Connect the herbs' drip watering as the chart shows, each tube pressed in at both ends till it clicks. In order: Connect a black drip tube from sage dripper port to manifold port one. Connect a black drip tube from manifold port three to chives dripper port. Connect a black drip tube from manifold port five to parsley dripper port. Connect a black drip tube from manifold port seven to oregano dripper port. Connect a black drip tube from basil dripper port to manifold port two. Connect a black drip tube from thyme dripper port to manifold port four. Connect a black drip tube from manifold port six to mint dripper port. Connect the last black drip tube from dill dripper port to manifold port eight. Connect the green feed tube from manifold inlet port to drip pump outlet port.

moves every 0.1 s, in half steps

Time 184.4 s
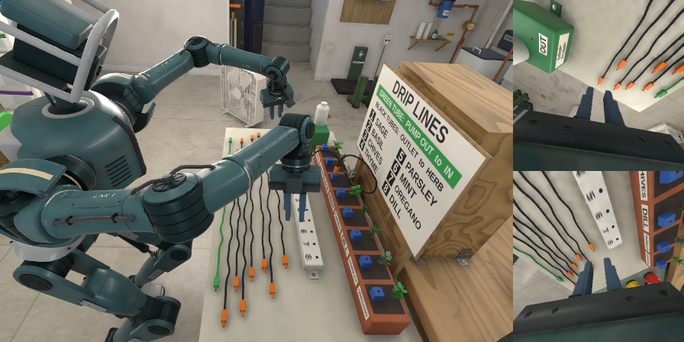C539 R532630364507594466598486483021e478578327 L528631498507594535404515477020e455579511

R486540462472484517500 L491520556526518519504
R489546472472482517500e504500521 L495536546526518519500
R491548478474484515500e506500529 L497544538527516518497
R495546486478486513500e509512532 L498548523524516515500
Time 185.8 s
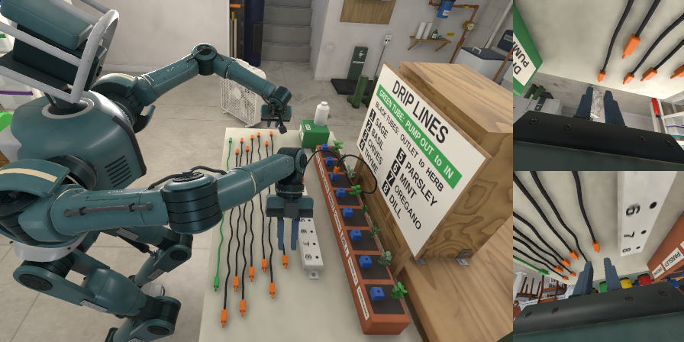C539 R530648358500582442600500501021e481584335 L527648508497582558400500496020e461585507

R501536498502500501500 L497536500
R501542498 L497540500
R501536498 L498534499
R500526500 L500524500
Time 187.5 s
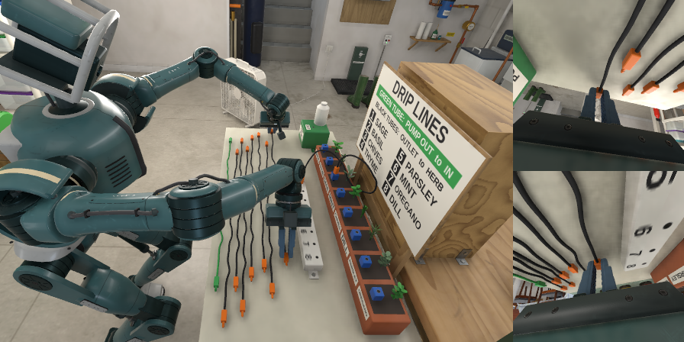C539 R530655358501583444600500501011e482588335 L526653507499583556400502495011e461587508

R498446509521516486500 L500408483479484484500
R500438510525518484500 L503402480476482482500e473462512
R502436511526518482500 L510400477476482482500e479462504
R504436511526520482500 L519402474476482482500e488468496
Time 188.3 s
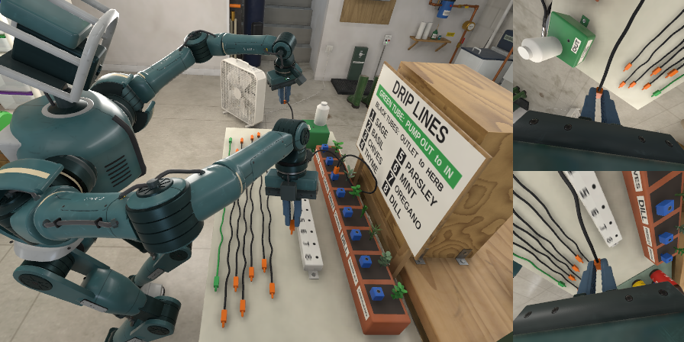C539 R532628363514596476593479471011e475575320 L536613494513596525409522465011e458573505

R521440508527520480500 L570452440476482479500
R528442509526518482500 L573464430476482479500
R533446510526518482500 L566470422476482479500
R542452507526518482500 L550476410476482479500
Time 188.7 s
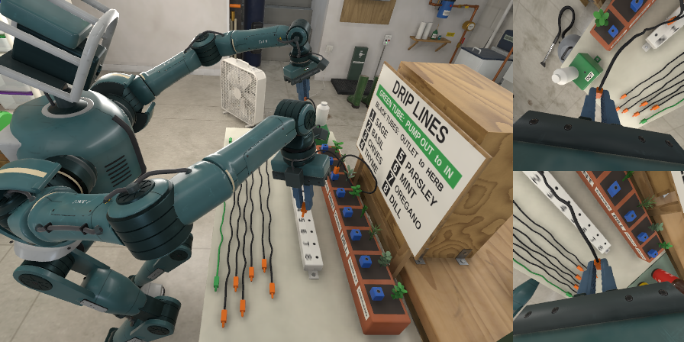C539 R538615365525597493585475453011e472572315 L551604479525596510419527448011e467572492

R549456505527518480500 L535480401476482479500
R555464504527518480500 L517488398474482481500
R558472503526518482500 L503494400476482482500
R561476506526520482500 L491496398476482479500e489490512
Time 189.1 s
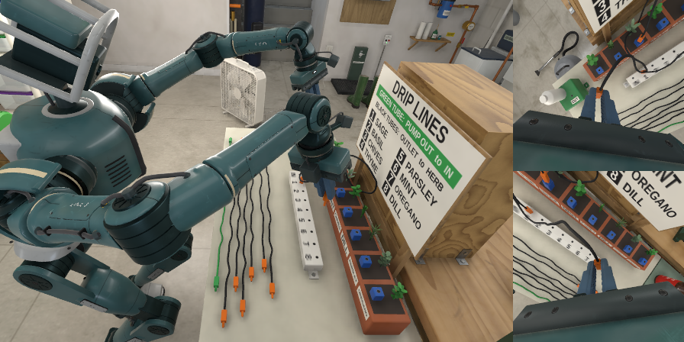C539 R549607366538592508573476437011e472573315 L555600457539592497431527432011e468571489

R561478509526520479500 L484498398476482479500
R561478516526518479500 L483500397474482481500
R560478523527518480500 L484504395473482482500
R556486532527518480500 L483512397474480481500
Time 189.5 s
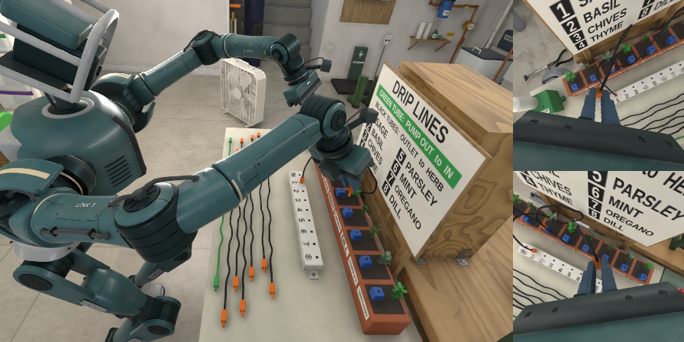C539 R563602369552583519560480422011e474575317 L552600434553584487446522419011e467570490

R546496542524518481500e508506516 L481524403474480481500
R535514544524520481500 L485546414474482481500
R524534538527520480500 L491568433474482481500
R515552526527518480500 L495584451476482482500
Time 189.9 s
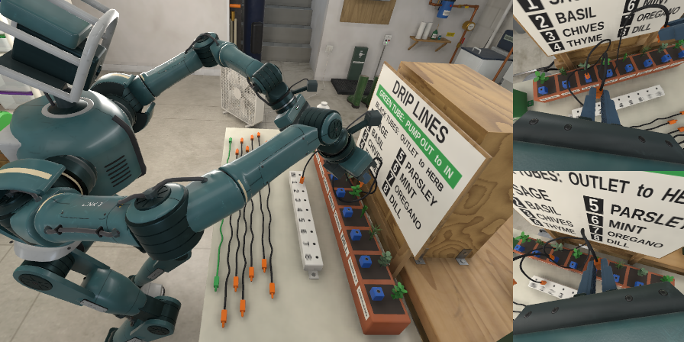C539 R571605378567570525545489411011e476578318 L549610416567572482461513409011e469571488

R509556514525516484500 L494590465476482482500
R504554508521514486500 L497586478478484483500
R501548506517512488500 L500578487481486486500e518546499
R499542504510508493500 L500566493486490489500e515540496
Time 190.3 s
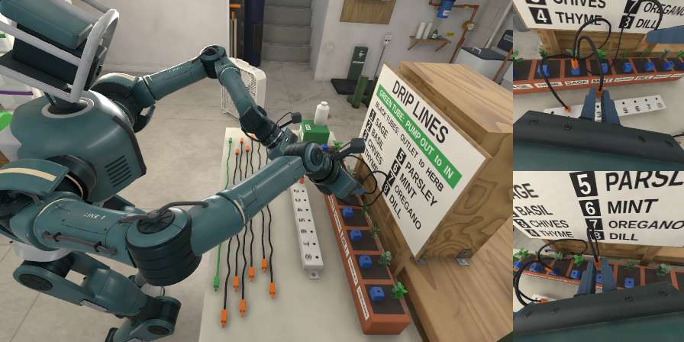C539 R572616380577558527534499406011e476584313 L548628410577560480473502404011e473580487

R502534501 L499556494492494494500
R500528500 L501544498497498498500
R500518500 L500532500
R500510500 L499516502
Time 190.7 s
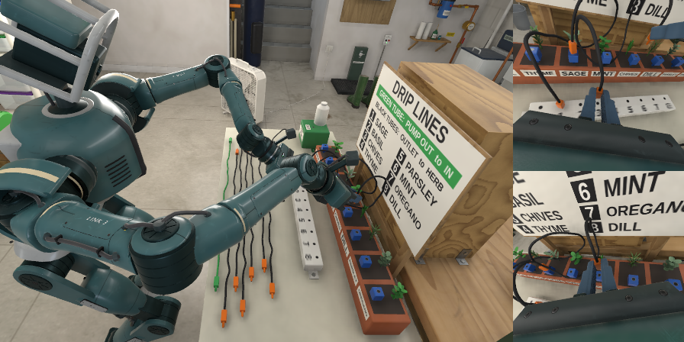C539 R572622380578557527533500406011e476587312 L548638409580557479475499403011e475587487

hold
hold
hold
R497512508501500498500 L502512491500498500500
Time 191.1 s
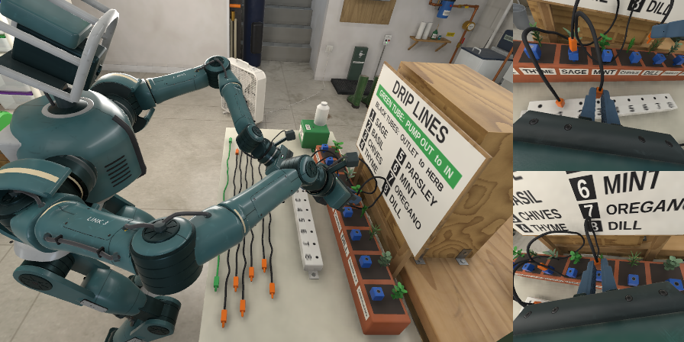C539 R572623381578556527533500406011e476587312 L548639410580557480476499403011e475588487

R495526514 L502522484
R496530509501500498500 L500526487
R498524506 L499524494
R499520502 L500520497
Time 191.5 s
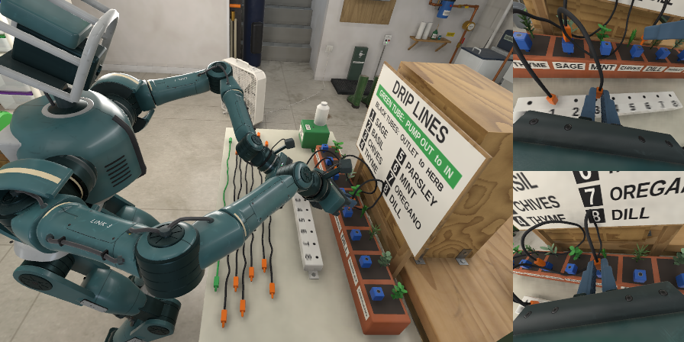C539 R571628382578556528533501406011e477590313 L548644407580557480476499403011e477591485

R500518500 L498520499e503504492
R500518500e500502500 L500518500
R500520500 L498518499500500500500
R500528500 L500528500
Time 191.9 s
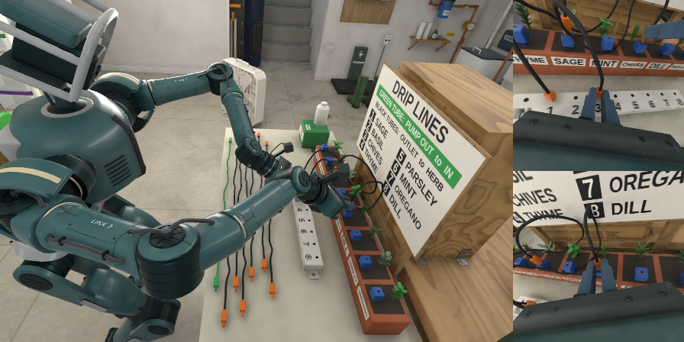C539 R571631382579554528533501406011e477591313 L548647407581556481477500403011e477592484

R500536500 L501534498
R502534501 L501532498
R502524501 L500522500
R502512501 L500510500
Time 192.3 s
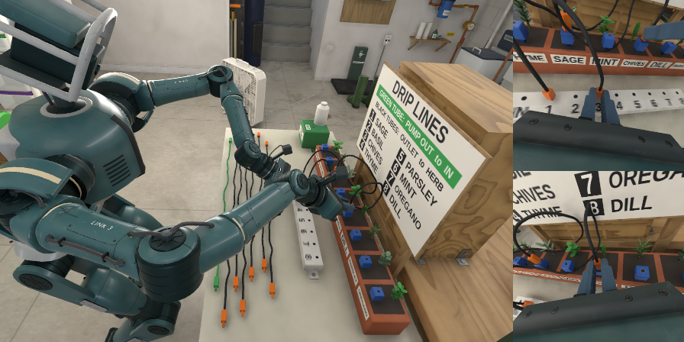C539 R571633382580554528533501406011e478593313 L548649407581555480477500403011e477594484

R502500501 L499498502
R500498500 L499496502
hold
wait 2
R500496500
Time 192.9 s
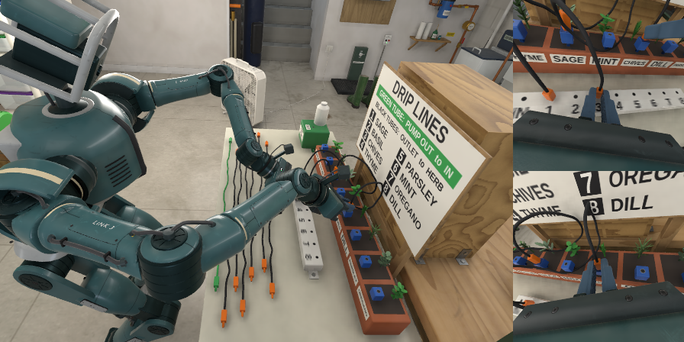C539 R571633382578556528533501406011e477592313 L548649407580557480476499403011e477593484

hold
hold
L499498502
R499498502500500500515 L499500502500500500514
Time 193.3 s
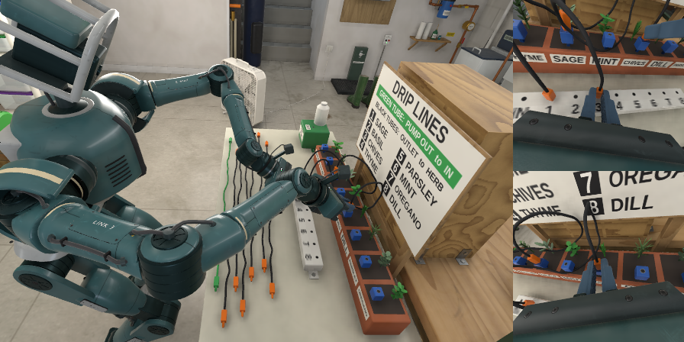C539 R571633383578556528533501406011e477592313 L548649407580557480476499403011e477593484

R499500502500500500506 L499500502500500500506
R498502499
hold
R497500498 L497498500
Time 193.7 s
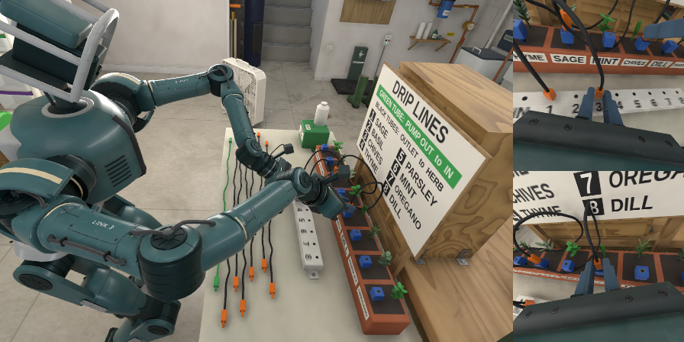C539 R571633382578556528533501406017e477592313 L548649407580557480476499403017e477593484

R484488495 L482484504
R470474490498498499500 L467468510502502501500
R464466485491494506500 L460462517511508508500e482452521
R462468484482488514500e482454487 L459464524521514516500
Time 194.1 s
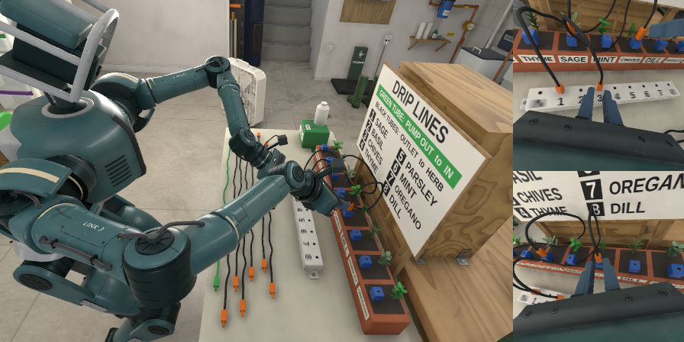C539 R565627380576559528536497407017e475588309 L540642410577561480472504404017e475588488

R460472483477482518500 L464468535526518519500
R460476483474482518500 L469474544526520519500
R459480482473482520500 L476478555524520521500
R457482477474482521500 L481484558526520522500
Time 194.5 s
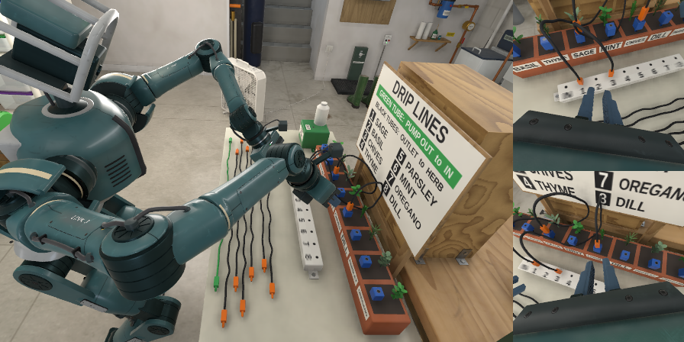C539 R556622376563574524550486414017e472580307 L534637421564575483457516411017e468577494

R458484473474482521500 L484488561527520520500
R459488472473482520504 L486492562526520519504
R460492470474480518500 L487492563524518521500
R462496467473480520500 L487494563526518522500e482486514
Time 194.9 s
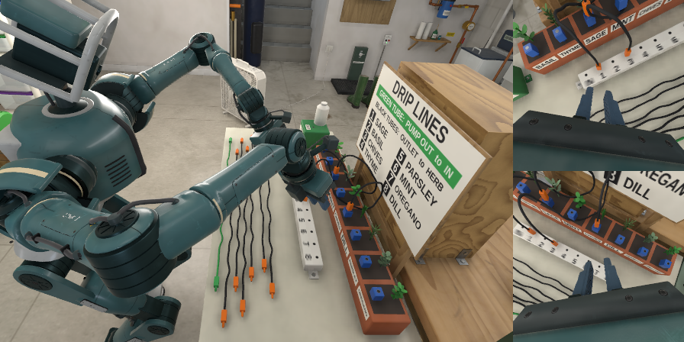C539 R546619369548586516564478426021e469576306 L531635434549587490442524422021e462574500

R463500462473482520500 L489492562527520520497
R463506462473482520500 L487492563526520519500
R463508462473482520500 L487494563526520519500
R466510459474482518500 L487494563526520519500
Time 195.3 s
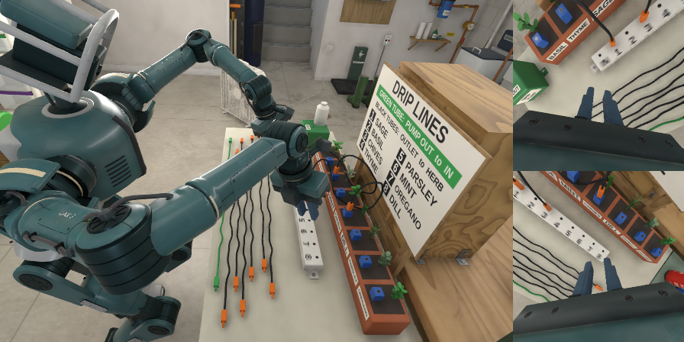C539 R538620361534594503577474441021e468573305 L528633448535594501427528438018e459572503

R468512459474482518503 L489492562526518519500
R467516460473482520500 L491492561527518520500
R469516462473482520500 L491492561527520520500
R470518460473484520497 L490492560524520521506
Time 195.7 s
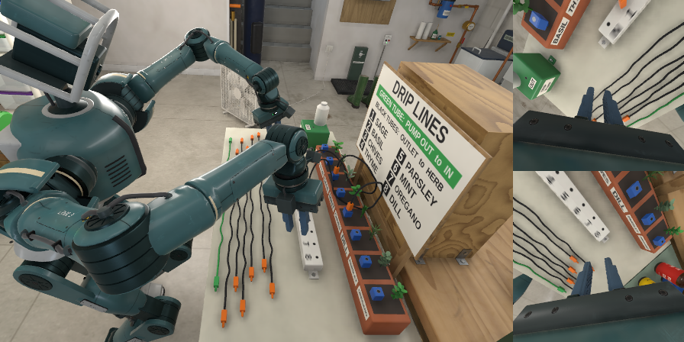C539 R532624352521597488587476458024e467573305 L526632461522596516415526455018e458571504

R472522461473484520500e500494507 L489492562524518521500e497490498
R474526465473482520500 L490496563526518519500e495488496
R474528465474482518500 L491498561526520519497
R474532468474482518500 L490502560526520519500
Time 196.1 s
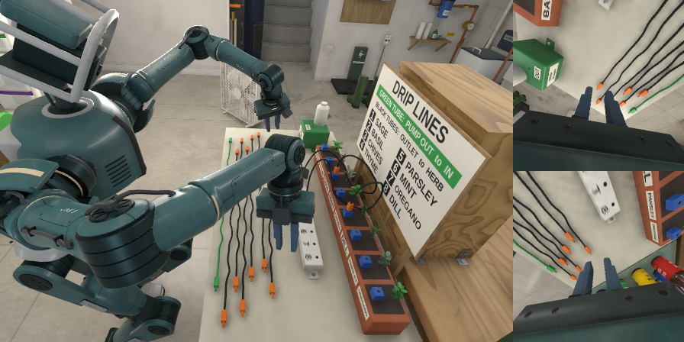C539 R526629344510595470595482475021e468572306 L524631475511594531406519473020e458570503

R474536471474482521500 L488512559526518519500
R478538476473482520500 L491522556526518519500
R484544481473482520500 L491534548526520519500
R490546487474482518500 L492542537526520519500
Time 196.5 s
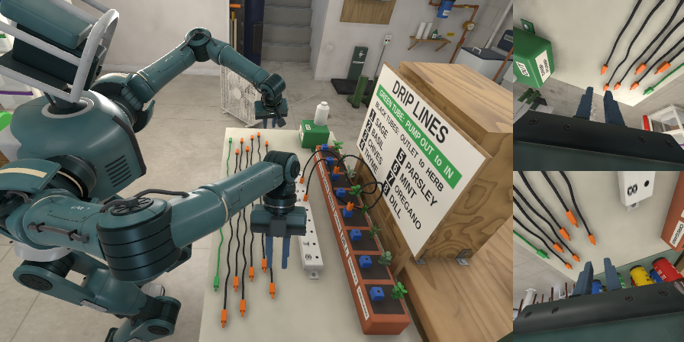C539 R522637339503589454599492489021e471574310 L522636485504589546401510488020e459571503

R495544494478484516500 L494548521524516518500
R497542498483488512500 L497550510519514514500e527532488
R500536497490494507500 L498544506511508508500e518532496
R500528500 L498534503
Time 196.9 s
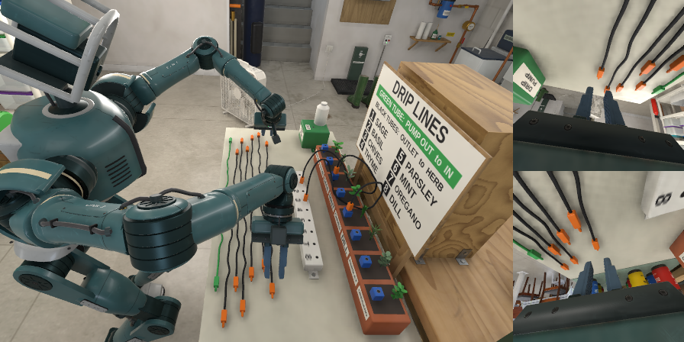C539 R521647338499582443600500499021e475578315 L520647489499582558400500498020e464577501

L498516499
R500506500
hold
R500500500
R500502500 L500502500
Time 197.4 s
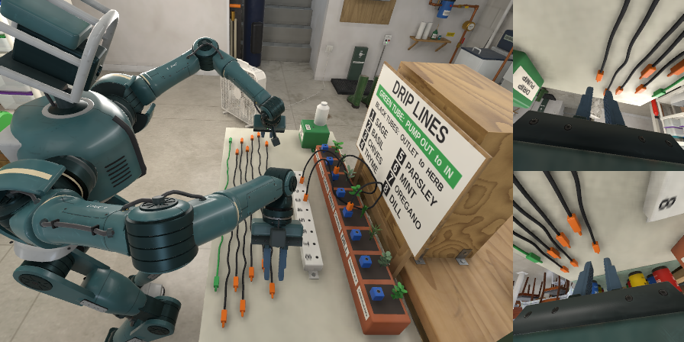C539 R521648338499582443600500499021e475579315 L520648488499582558400500498020e464578500

R500516500 L502518501500502500500
R500534500 L504534501
R503538500 L504536501e510530503
R503532500 L503532500e508532506
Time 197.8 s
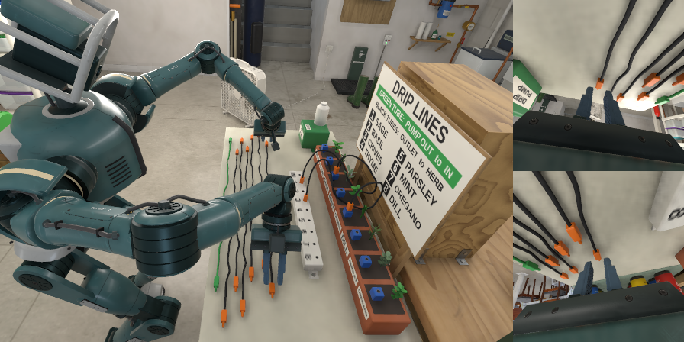C539 R521653338499582443600500499021e476582315 L521653489500582558400500499020e465581501

R500526500 L500526500e504522505
R498520499 L501518498
L501510498
R500502500 L500504500
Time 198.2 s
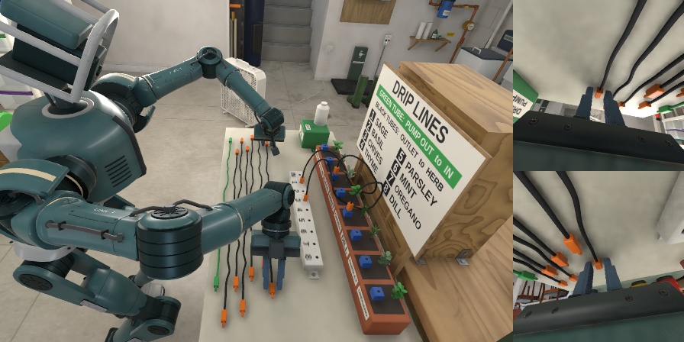C539 R521658338499582443600500499021e477584316 L521658488500582558400500499020e466585501

hold
R499500502500500500479 L500500500500500500479
hold
R500500500
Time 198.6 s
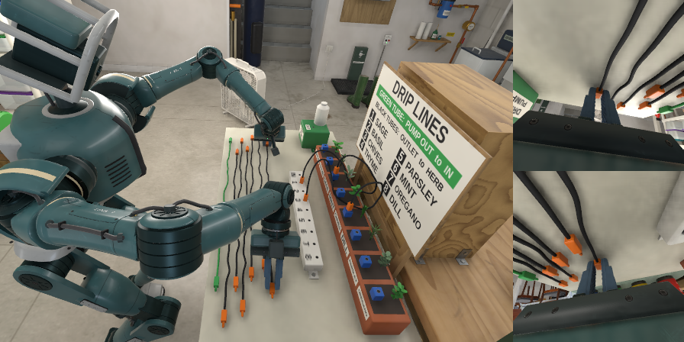C539 R521658338499582443600500499012e477584316 L521658488500582558400500499011e466585501

hold
R500498500 L500496500
R499484502 L500474497498500499500
R498466506502502497500 L499448492494496495500
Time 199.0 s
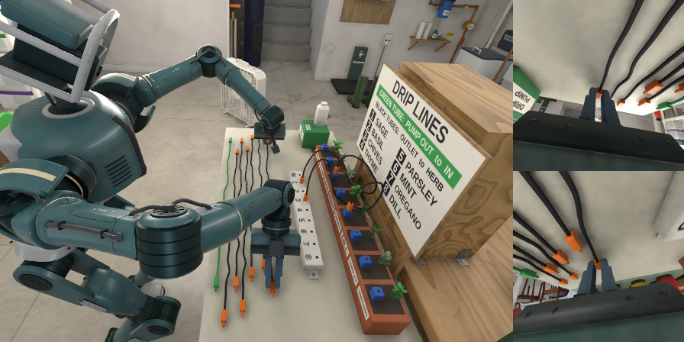C539 R521657338499582443600500499011e477584316 L521656488500582557400501499011e466584501

R498452509512508491500 L500426487487490490500
R501444508520514487500e476466472 L502410484481484486500
R501440508525516484500 L507402478476482482500
R503438510526518482500 L512400474476480482500
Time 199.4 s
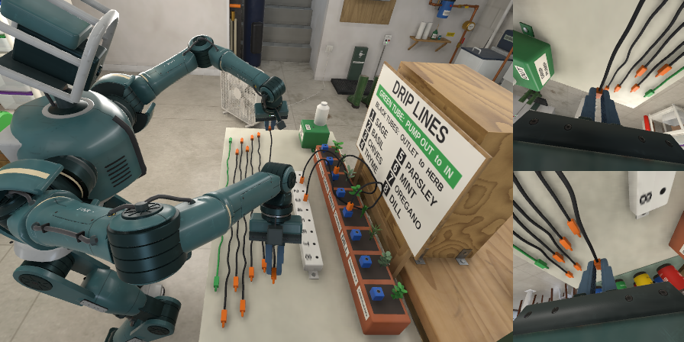C539 R521644341504590456599490488011e472577310 L522634484505590544402512486011e460577505

R506436509526518482500 L520400470476480482500
R507434510526518482500 L530406467476482482500
R513432512526520482500 L544414461474482481500
R519432512526520482500 L559424455474480481500e517474460
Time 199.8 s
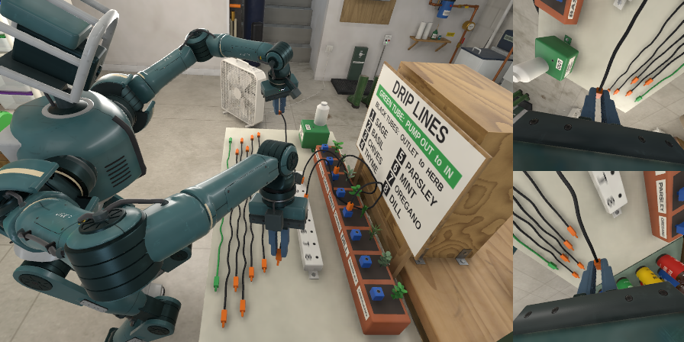C539 R523631343510595472594482473011e466573303 L529616477511595529406520471011e459571502

R526434509526518482500 L573442450476480479500
R528438506524518481500 L581456446476482479500
R536442505526518479500 L581466436476482479500
R542446501527518480500 L577472425476480479500
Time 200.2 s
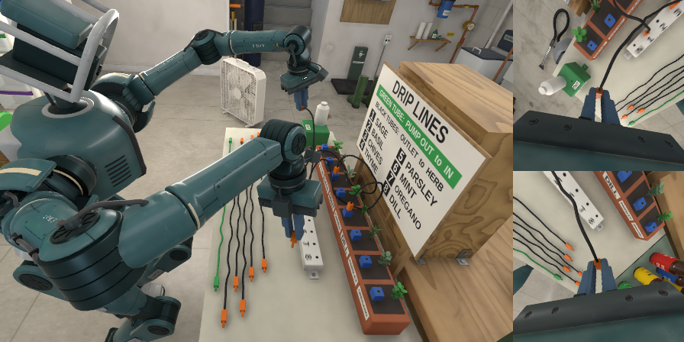C539 R530615344523597491585475454011e463571300 L547604463524596512417526451011e467569490

R548454499527518480500 L563476413476480479500
R557462498527518480500 L548480403476482479500
R561468496526518482500 L528488396476482479500
R562472494526520479500e503504500 L510492390476480479500
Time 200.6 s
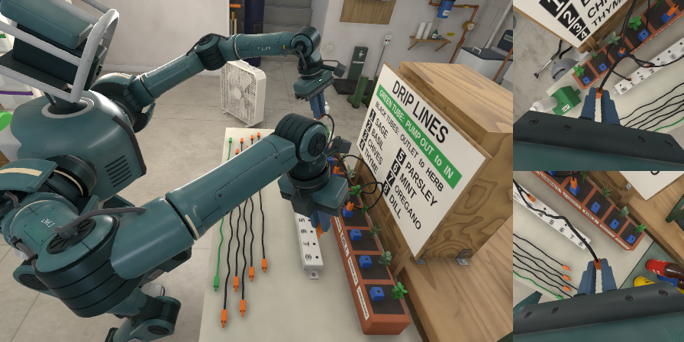C539 R543607344536593506574476437011e462572298 L556600441537593499430527435011e472569478

R565478494526520479500e503506500 L495496391476480479500
R568480493526518479500 L485496394474482481500
R569482495527518480500 L482498391474482481500
R566484495527518480500 L482502391474482481500e496484482
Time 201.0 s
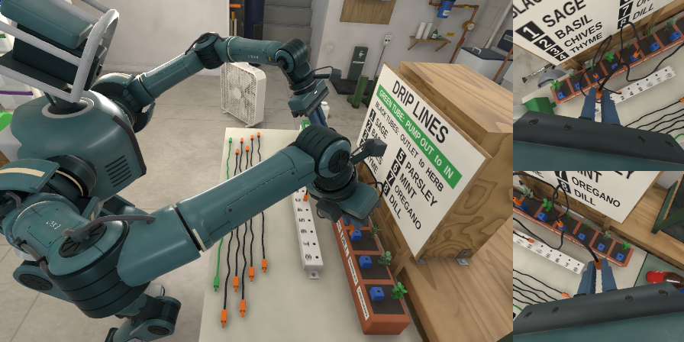C539 R557603342551584518560480423011e464574299 L553600417552585489444524421011e471568476

R566486495524518481500 L482514394474482481500
R565490497524518481500 L484528398474482481500
R556510502526518479500 L487550410474480481500
R542532504524518481500 L488570426476482482500
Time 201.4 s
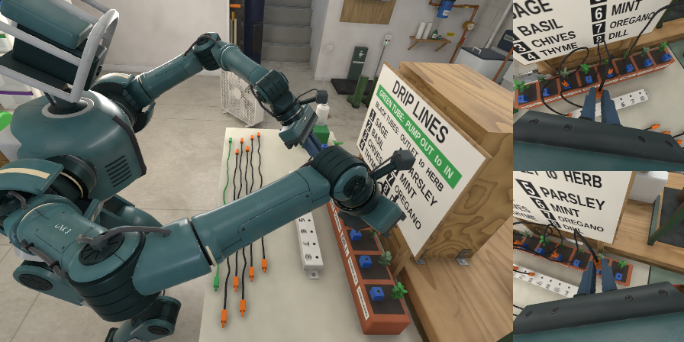C539 R570603342565572525546488412011e467578300 L550608397566573482459515410011e472566470

R526548502524518481500 L492584444476482482500
R513558502523516482500 L495590464475482484500
R504558501522514484500 L495586476476484485500
R500550503517512488500 L497578488481486486500
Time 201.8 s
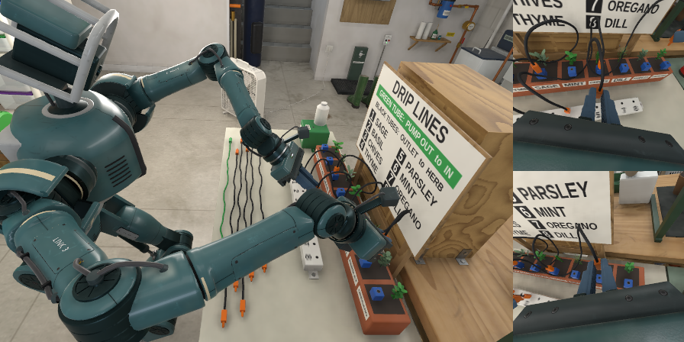C539 R573615342576559527535498406011e465586294 L549627389576561479472503404011e476573467

R500540503510506493500e494514488 L498566493487490490500
R502534501e498506496 L498554499492494494500
R500528500 L500542503
R499520502 L500532503
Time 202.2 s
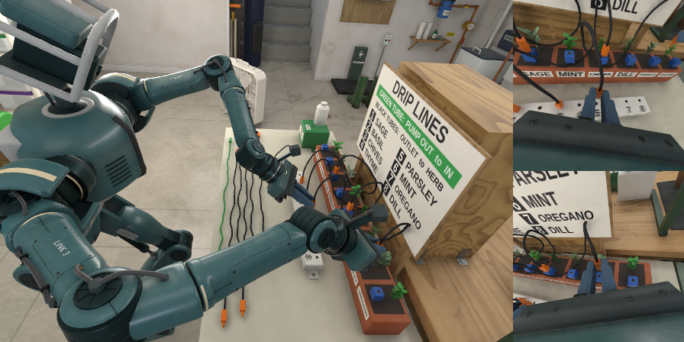C539 R573622343578556528533501406011e464588292 L548638389579557479475499403011e479580466

R499512502 L502516501
hold
hold
hold
R495512506 L499510494500498500500e501500488
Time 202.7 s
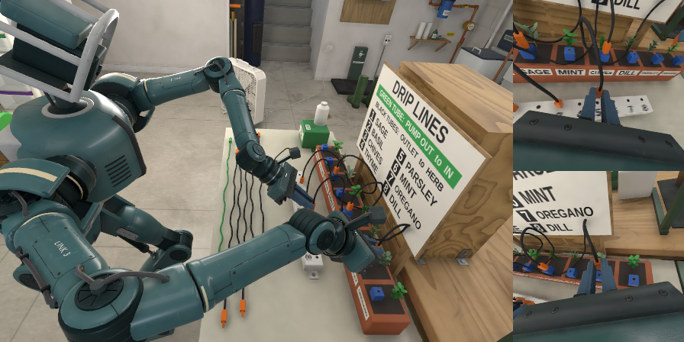C539 R573623343578556528533501406011e464589292 L548639389579557479475499403011e479582466

R493524512 L500522490
R494528511 L500526490
R498522506 L502522497
R499520502 L500520500
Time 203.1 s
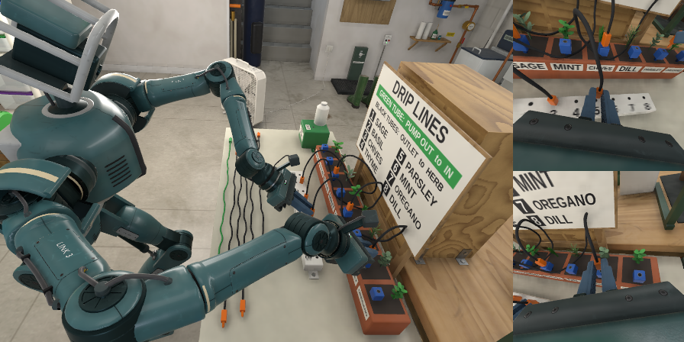C539 R572628345578556528533500406011e464590292 L549644387580557480476499403011e480584463

R498520499 L499518502
R500518500 L497518500
R500520500 L500520500
R501528498 L502528501500498500500
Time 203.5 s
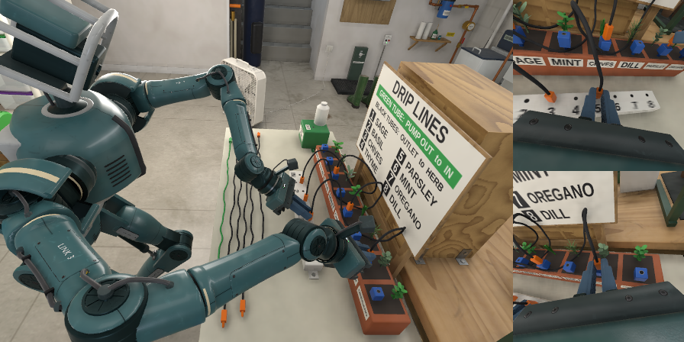C539 R572631345578555528533500406011e464592292 L548647387580557480476499403011e481587463

R501536498 L502534501
R501534498 L502532501
R501524498
R501510498 L502510501e498492496
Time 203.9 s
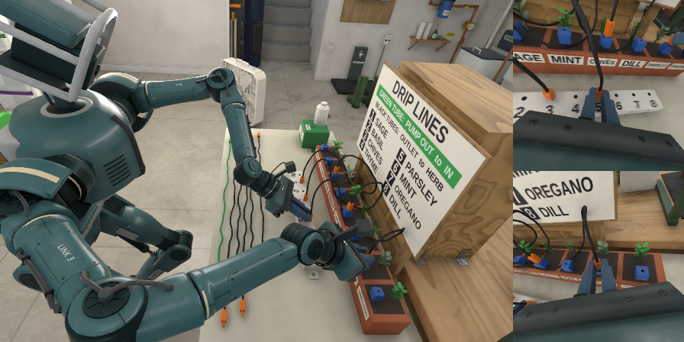C539 R572633345579554528533500406011e465593292 L548648387581555480477499403011e481589463

R501498498 L500498503
R501496498 L500496503502500504500
hold
hold
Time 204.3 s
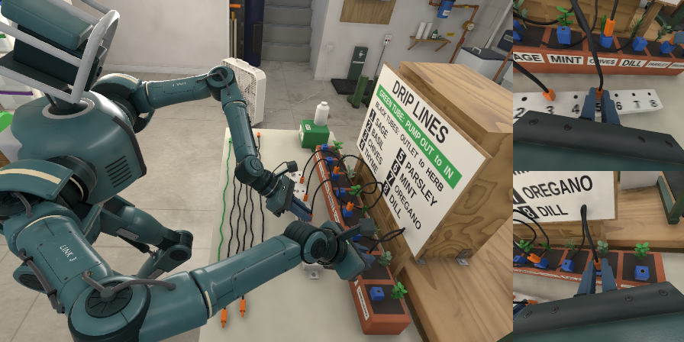C539 R572633345577557528534501406011e465593292 L548648387580557480476499403011e481587463

hold
R501496498498502499515 L500498503500500500514
R501496498498502499506 L500498503500500500506
hold
hold
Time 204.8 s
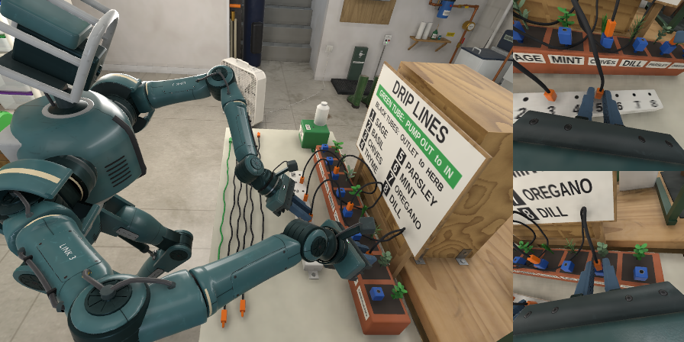C539 R572632345578556527533500406017e465592292 L548648388580557480476499403017e481587463

R497500500 L497498500
R490494497 L483482502
R480484493 L467466508502500501500
R470476493495496504500 L453458522511508508500
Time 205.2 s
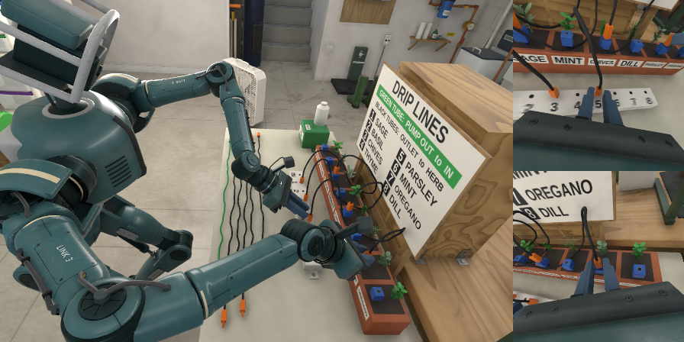C539 R570631344578556527533500406017e463592290 L545645388580557480476499403017e480584465

R466474489488490509500e481474486 L452460541521516516500e473434542
R463472490482486514500 L457468557523518520500e468436549
R462474491477484518500 L465478566524518521500
R459478494474482518500 L473484575524518521500
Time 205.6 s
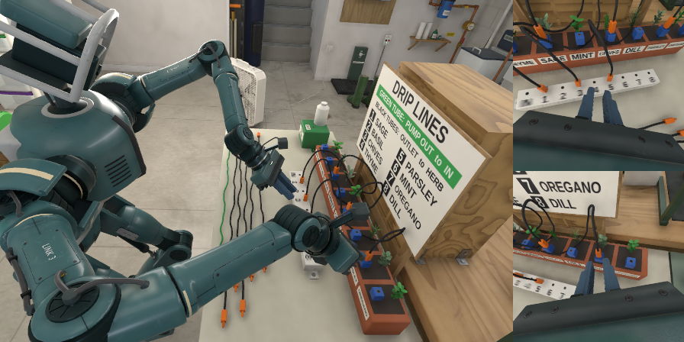C539 R562625342570567526542492410017e459586288 L535637400569570481464511407017e473571475

R458478496474480518500 L478488579524518521500
R458482496473480520500 L479492582524518521500
R456484499473482520500 L479492584523518520500e466484555
R455488503474482518500 L481492586524518518500e467488550
